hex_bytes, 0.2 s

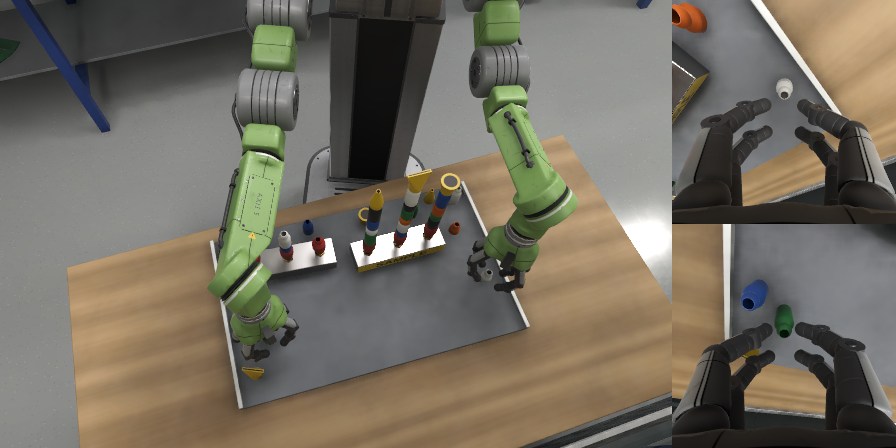R -116 925 216, 7 99 -11, 84 0 54, 24, tips 18 -20 146, 18 20 146, -18 20 146, -18 -19 147. L 324 921 348, -7 99 -13, 89 0 -45, 28, tips 18 22 146, 18 -22 146, -18 -22 146, -18 22 146. Base. Camera 992, 1 89 45, 100 -1 0

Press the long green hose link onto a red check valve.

808804831800800800DC78008188008007ED8008007ED80080081A801800800800800800800C6D800800800800800800800800800800800800800800800
